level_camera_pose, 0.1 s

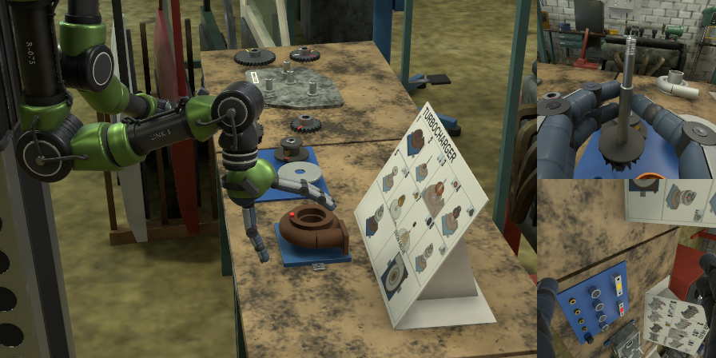R 28 807 1309, 64 76 -11, 76 -63 13, 126, tips 0 -75 146, 12 74 147, -12 74 147. L -60 894 1969, 97 0 24, 24 0 -97, 6, tips 0 11 145, 12 -12 146, -12 -12 147. Base. Camera 1028, -1 48 88, 100 2 0
R507702577564576489576437513126t500500500i500500500m500500500 L485724742597500524524500403006t500500500i500500500m500500500 B500500500

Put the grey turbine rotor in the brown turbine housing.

L489722736600500503503500400000t500489495i500510496m500510496
